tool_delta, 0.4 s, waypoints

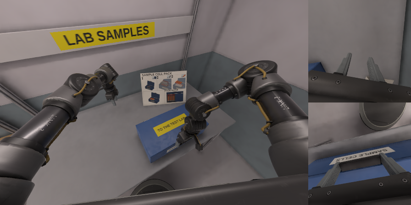R 184 613 254, 0 100 2, -89 0 -46, 100. L -301 575 544, 0 100 0, -8 0 100, 42. Base. Head -6 47. Camera 1548, 0 73 68, 100 0 0

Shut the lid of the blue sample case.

R505501477500502500510 L500500500 B500500500
